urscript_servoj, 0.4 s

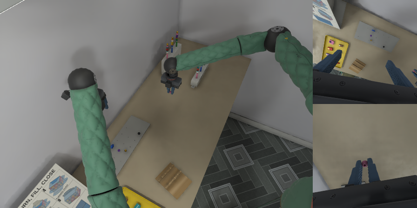R joints 68 73 -87 95 81 -72 -58, 718 -600 143, 0 0 -100, -99 15 0, 15. L joints 71 0 -51 70 56 -116 55, 888 -150 421, 0 0 -100, 0 -100 0, 110. Torso joints 834. Base. Camera 501 206 1123, 22 -56 -80, -94 -33 -2
servoj([1.1949, 1.2664, -1.5204, 1.6537, 1.4188, -1.2640, -1.0105]) # right
rq_move(221) # right
servoj([1.2459, 0.0014, -0.8963, 1.2280, 0.9707, -2.0300, 0.9640]) # left
rq_move(0) # left
set_torso([0.834])
set_base([0.000, 0.000, 0.0000])

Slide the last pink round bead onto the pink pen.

servoj([1.1834, 1.3956, -1.5032, 1.6618, 1.4637, -1.2557, -1.1371]) # right
rq_move(228) # right
servoj([1.2464, 0.0015, -0.8961, 1.2263, 0.9709, -2.0297, 0.9626]) # left
set_base([0.000, 0.000, -0.0002])
